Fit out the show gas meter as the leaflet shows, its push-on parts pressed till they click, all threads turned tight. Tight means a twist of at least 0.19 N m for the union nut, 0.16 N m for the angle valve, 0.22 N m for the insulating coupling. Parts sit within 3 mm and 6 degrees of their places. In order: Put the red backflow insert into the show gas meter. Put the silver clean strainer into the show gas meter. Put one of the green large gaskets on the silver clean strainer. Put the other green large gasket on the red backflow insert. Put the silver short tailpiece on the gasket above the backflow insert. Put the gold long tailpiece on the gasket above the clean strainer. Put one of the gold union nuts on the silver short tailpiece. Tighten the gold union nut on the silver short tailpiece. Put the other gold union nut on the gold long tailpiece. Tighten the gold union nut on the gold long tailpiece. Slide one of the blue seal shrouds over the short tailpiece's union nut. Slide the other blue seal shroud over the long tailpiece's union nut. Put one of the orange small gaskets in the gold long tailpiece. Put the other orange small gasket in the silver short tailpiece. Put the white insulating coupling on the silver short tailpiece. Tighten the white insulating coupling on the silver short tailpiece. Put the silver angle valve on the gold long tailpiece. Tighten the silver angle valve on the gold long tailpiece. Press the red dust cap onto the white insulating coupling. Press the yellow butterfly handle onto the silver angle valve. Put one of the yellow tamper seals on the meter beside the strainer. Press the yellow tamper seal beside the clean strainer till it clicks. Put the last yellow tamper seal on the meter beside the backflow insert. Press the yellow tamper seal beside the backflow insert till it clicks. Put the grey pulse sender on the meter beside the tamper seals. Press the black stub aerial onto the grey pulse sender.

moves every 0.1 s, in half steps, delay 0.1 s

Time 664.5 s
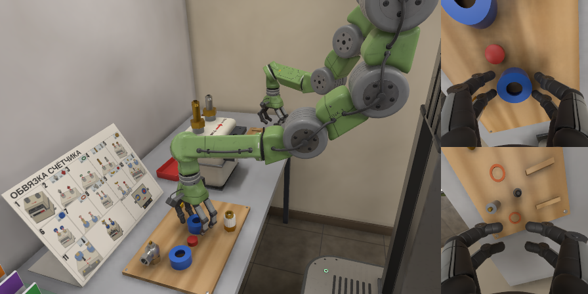C527 R548653601500600500423500564033t518475630i518524631m482524630r482476631e590583536 L471656437501600500423501564065t519540646i518460647m482460647r482540647e544577418

Lt500488500i500512500m500512500r500488500
Lt500497500i500506499m500506499r500494499
Lt500490498i500516496m500517496r500483496
Lt500481493i500529489m500530489r500471489
Lt500475491i500535486m500535486r500464485
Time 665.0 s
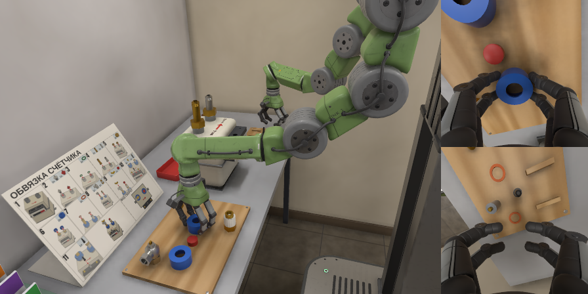C527 R548653601500600500423500564033t518475630i518524631m482524630r482476631e590583536 L471657437501600500423501564044t519530646i518470646m482470646r482530647e544578418

Li500533487
Lt499477492
hold
L501496497
L501478497
L502456499
